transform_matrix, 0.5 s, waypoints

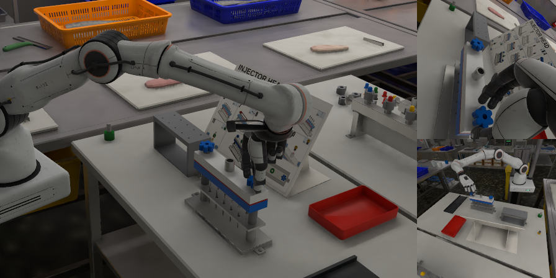R 459 -512 1048, 0 0 -100, 59 81 0, 45, tips 21 33 177, 34 98 178, 9 100 178, -14 57 94, -30 55 85. Base. Camera -518 -1332 1811, 62 63 -46, 72 -69 4
matrix: -0.810 0.586 0.001 0.459 0.586 0.810 0.001 -0.512 0.000 0.002 -1.000 1.048; gripper: 0.045; thumb: 0.021 0.033 0.177; index: 0.034 0.098 0.178; middle: 0.009 0.100 0.178; ring: -0.014 0.057 0.094; little: -0.030 0.055 0.085
base: 0.000 0.000 0.000

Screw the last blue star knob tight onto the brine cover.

matrix: -0.808 0.589 0.004 0.459 0.589 0.808 0.004 -0.512 -0.001 0.006 -1.000 1.048; gripper: 0.033; thumb: 0.021 0.035 0.177; index: 0.034 0.088 0.178; middle: 0.009 0.090 0.178; little: -0.029 0.055 0.085
base: 0.000 0.001 0.000
